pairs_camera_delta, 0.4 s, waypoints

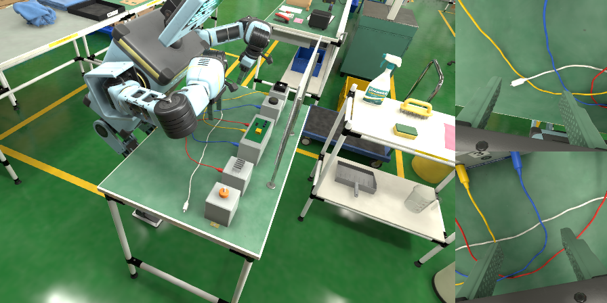R -49 -155 1086, -1 75 66, -38 61 -70, 66. L 68 -349 1309, -31 62 72, -38 61 -69, 66. Base. Camera 816, 10 -72 -69

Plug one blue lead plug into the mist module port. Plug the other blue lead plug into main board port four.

done
